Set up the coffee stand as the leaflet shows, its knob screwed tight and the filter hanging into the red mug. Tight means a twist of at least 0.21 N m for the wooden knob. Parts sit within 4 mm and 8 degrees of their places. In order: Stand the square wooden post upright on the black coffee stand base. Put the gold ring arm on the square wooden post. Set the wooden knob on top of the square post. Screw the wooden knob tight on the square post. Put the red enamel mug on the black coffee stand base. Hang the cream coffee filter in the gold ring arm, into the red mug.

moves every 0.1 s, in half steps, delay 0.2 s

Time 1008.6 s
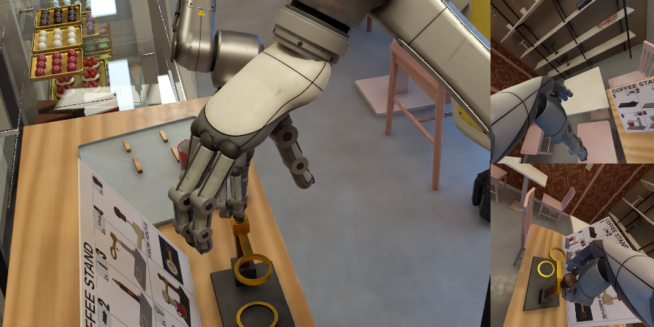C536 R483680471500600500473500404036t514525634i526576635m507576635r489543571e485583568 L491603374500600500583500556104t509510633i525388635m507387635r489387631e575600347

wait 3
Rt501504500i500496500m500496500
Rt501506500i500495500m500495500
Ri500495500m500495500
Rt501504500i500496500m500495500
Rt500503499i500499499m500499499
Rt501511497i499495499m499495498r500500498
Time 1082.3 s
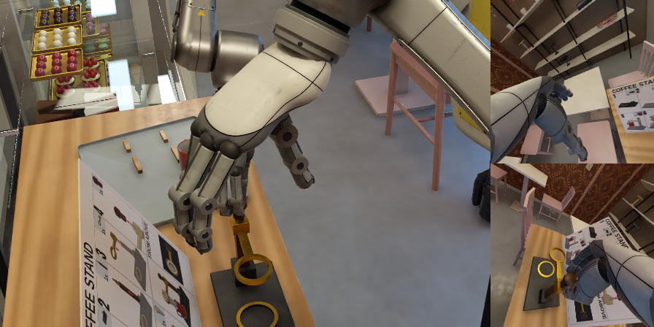C536 R483680471500600500473500404029t515528634i525573635m506572635r489544566e485583568 L491603374500600500583500556104t509510633i525388635m507387635r489387631e575600347

Rt500499500i500502500m500502500r500500503
Rr500500504
Rr500500504
Ri500501500
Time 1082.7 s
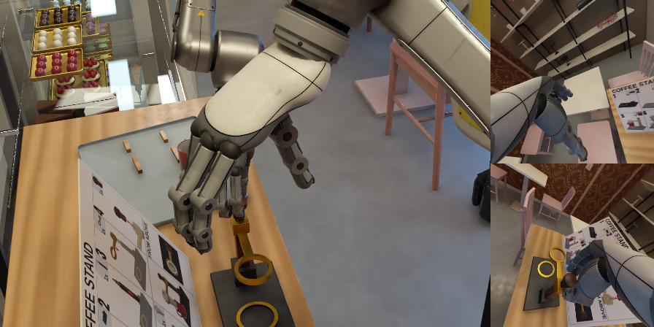C536 R483680471500600500473500404035t514525634i525576635m506576635r489543569e485583568 L491603374500600500583500556104t509510633i525388635m507387635r489387631e575600347

hold
Rt501503500i500498500m500497500r500500501
Rt501505500i500496500m500495500
hold
Rt501504500i500496500m500495500
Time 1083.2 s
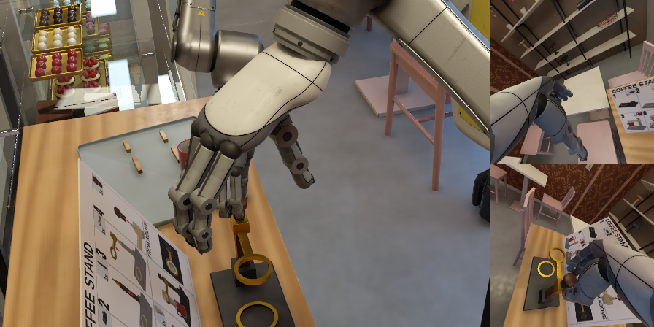C536 R483680471500600500473500404033t515526634i525575635m506575635r489543571e485583568 L491603374500600500583500556104t509510633i525388635m507387635r489387631e575600347

Rt500499500i500496500
Rt500499500i500501500m501500500
Rt501508498i500498499m500497498r500500499
Rt501514497i499496499m500494498r500500497
Rt501511497i500497499m500495498
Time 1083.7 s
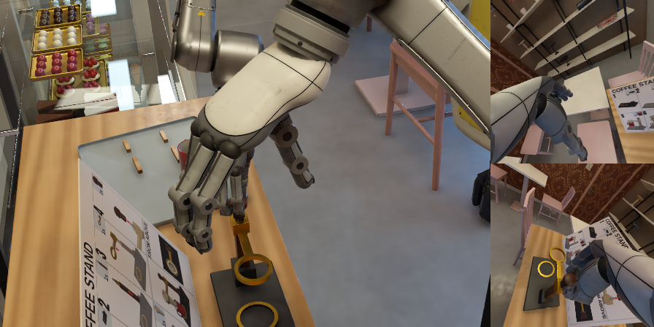C536 R483680471500600500473500404027t515528634i525571635m507570635r489543571e485583568 L491603374500600500583500556104t509510633i525388635m507387635r489387631e575600347

Rt500511497i500497499m500494498r500500497
Rt501513497i500495499m500493498r500500497
Rt501515496i499494499m499492497r500500497
Rt501515496r500500497
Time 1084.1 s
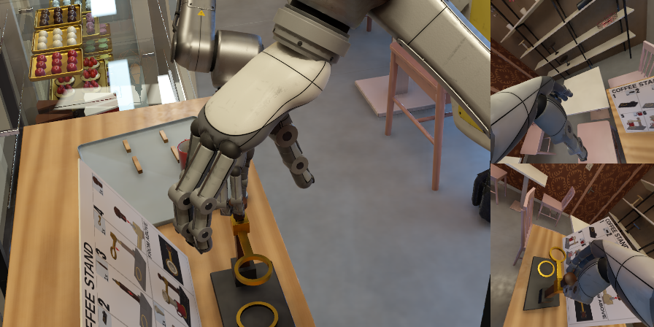C536 R483680471500600500473500404023t515531634i526570634m507570635r489544567e485583568 L491603375500600500583500556104t509510633i525388635m507387635r489387631e575600347

Rt500507498i499497499m500496498r500500499
Rt500499500i500501500m501500500r500500502
Rm501501500
Ri500501500m500501500
Rt500500499i500502500m500502500
